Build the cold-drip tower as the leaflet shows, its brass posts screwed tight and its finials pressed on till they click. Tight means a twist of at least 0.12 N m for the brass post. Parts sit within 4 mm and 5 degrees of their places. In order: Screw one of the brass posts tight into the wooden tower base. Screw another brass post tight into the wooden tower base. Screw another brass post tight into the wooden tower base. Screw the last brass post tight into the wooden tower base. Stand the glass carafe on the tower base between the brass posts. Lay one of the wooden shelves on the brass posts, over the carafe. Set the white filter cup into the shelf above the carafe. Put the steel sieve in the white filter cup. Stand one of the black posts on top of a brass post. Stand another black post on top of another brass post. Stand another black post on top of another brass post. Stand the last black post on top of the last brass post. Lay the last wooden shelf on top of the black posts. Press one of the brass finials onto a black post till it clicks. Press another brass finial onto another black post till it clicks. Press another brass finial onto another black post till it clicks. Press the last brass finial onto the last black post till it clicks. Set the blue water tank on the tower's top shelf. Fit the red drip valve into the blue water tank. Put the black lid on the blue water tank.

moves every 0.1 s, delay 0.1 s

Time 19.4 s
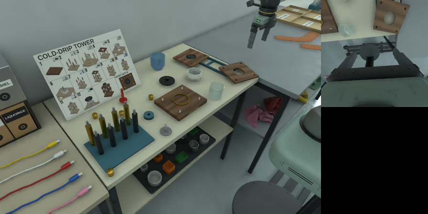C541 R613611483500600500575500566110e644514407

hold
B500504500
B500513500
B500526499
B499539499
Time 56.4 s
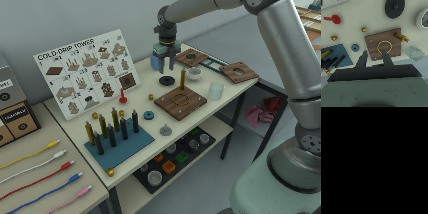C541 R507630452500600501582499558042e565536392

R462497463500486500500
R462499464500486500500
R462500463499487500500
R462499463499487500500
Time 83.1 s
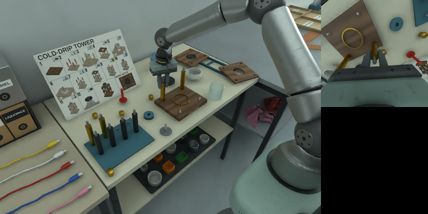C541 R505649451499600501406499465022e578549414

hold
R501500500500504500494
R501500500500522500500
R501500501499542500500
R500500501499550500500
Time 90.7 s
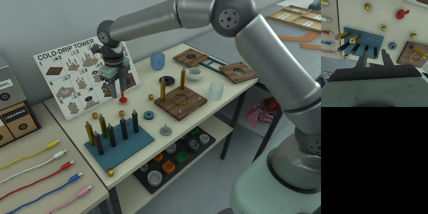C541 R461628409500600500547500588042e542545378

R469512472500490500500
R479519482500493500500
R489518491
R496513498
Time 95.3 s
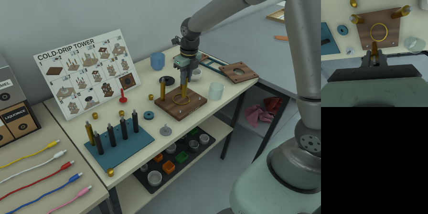C541 R532636442499600500578500563021e576525383

R540505525500509500500
R533512519500507500500
R524518513500505500500
R513516507
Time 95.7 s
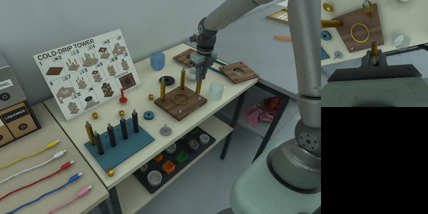C541 R549639452500600500585500553021e582526387

R504511502
R500506499
R500503499
hold
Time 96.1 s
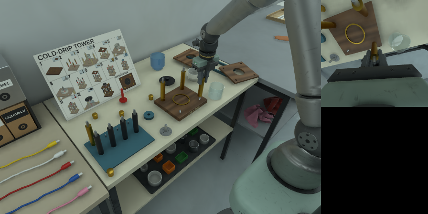C541 R551644453500600500585500552021e581527390

hold
hold
R500500499501500500500
R500502498
R500504498501500499500
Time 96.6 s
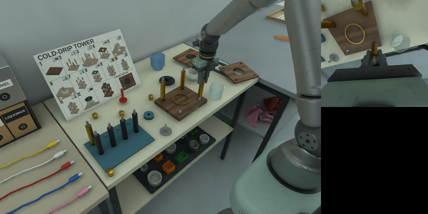C541 R551644452500600501585500552021e581527390

R500505500
R500505501500500500500
R501504501
R501504500
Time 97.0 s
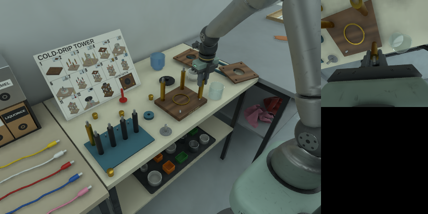C541 R551646452500600501585499552021e580528391

R500506499
R500500500
hold
hold
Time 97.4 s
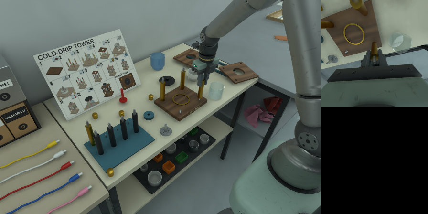C541 R551646452500600501585499552021e581528391

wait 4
R500500499
R500500497
R500501497
R500500498
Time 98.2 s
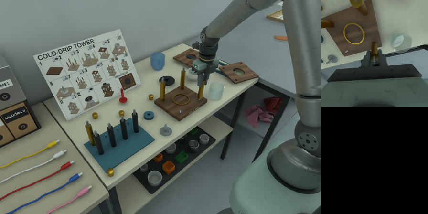C541 R551647452500600501585499552021e581528390

R500501498
R500502499
R500504499
R500505500
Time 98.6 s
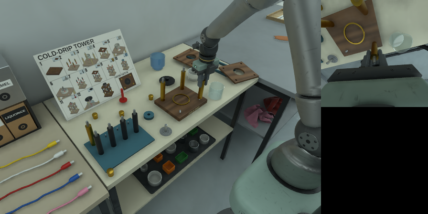C541 R551647451500600502585499552021e581528390

R500505499
R500504499
R500504499
R500505499
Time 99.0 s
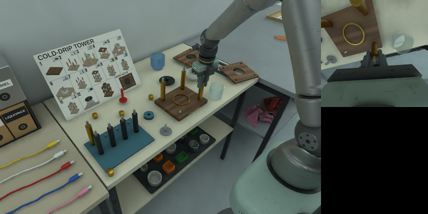C541 R551649451500600502585499552021e580528391

R500506500
R500500500
hold
hold
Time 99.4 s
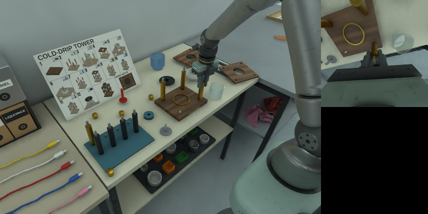C541 R551649451500600501585499552021e580528391

hold
hold
hold
R500500499500521500505
R500500499500543501500
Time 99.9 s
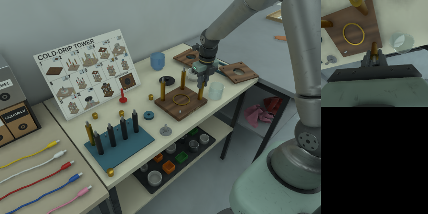C541 R551649451500600501587499549021e580528391

R500500499500550501500
R501500500500550501500
R501500500500550501500
R501499500500551501500
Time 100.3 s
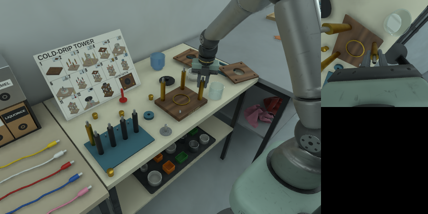C541 R550649451500600501597500476021e575529388

R501499500500551501500
R502499500500550501500
R502499500500550501500
R503500499500551501500
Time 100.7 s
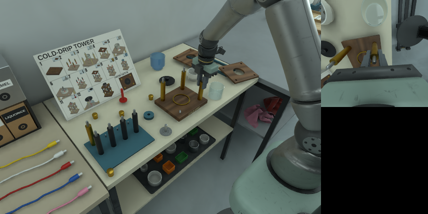C541 R550649451500600501553500415021e568530385

R503500499500551501500
R503500499500551501500
R503500499500551500500
R503499498500548500500
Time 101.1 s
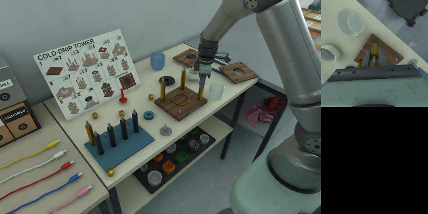C541 R549649452499600500478500402021e562532383

R504499498500534500500
R503500498500519499515
R503500498500508499510
hold
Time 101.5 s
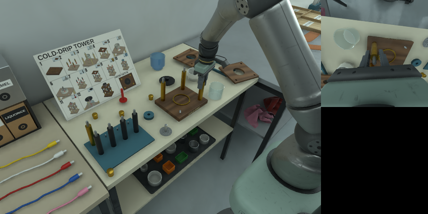C541 R550649451500600501439500421036e557534380

hold
R499500500500497500500
R499499500500479500500
R500499501500459500500
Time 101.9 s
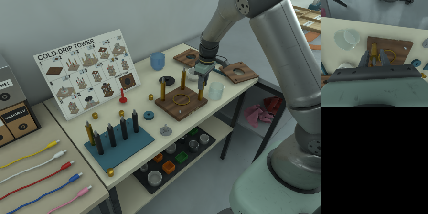C541 R550649451500600501444500417031e557534380

R500500500500451500500
R500500500500449499500
R500499500501449499500
R500500500500450500500
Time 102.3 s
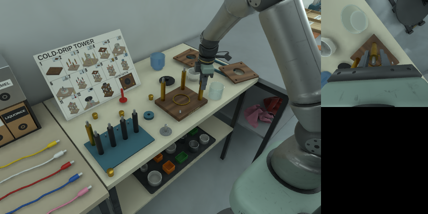C541 R550648451500600501515501401031e564531383

R501500499500450500500
R501500500500449499500
R500500500500450499500
R499500500500450500500
